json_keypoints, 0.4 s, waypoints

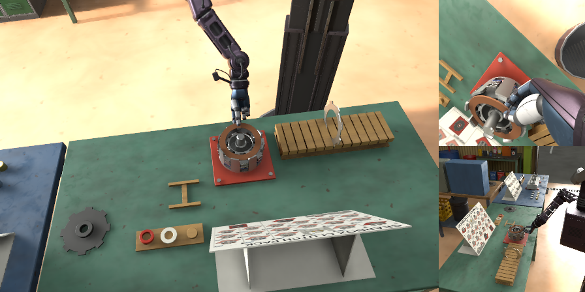R 508 -237 109, 95 26 -20, -18 -9 -98, 0, tips 12 34 104, 20 45 105, 5 43 105, -9 36 47, -18 35 43. Base. Camera 1153 -117 912, -56 -17 -81, -20 98 -6
{"arm": {"points": [394.3, -268.2, 133.3, 509.5, -236.3, 119.0, 505.9, -238.2, 99.4], "thumb": [12.3, 33.7, 104.3], "index": [20.1, 44.9, 104.7], "middle": [5.4, 43.5, 104.7], "ring": [-8.7, 36.0, 47.2], "little": [-18.3, 35.1, 42.7]}, "base": [0.0, 0.0, 0.000]}

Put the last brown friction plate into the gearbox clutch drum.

{"arm": {"points": [392.0, -269.1, 130.8, 507.6, -237.2, 118.4, 503.2, -239.4, 94.8], "thumb": [12.4, 31.1, 104.4], "index": [20.1, 47.4, 104.8], "middle": [5.2, 46.5, 104.7], "ring": [-9.0, 35.4, 46.9], "little": [-18.0, 35.1, 42.7]}, "base": [0.1, -0.1, 0.000]}
